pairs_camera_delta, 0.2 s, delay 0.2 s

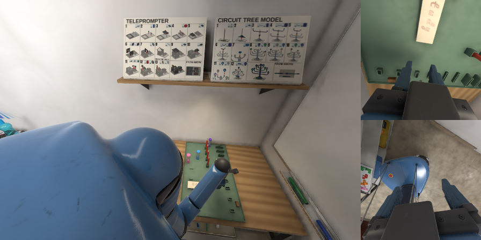R 278 725 293, 0 82 57, 50 50 -71, 94. L 228 390 744, 9 74 67, 7 -68 73, 41. Base. Head 60 35. Camera 1610, 0 -82 -57

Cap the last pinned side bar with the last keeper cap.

R: position x=+0 y=+0 z=+0 | L: position x=+77 y=+48 z=-40 rotation rx=-4.8 ry=-2.0 rz=+1.1 | base forward=+0 left=+0 turn_left=+0.0
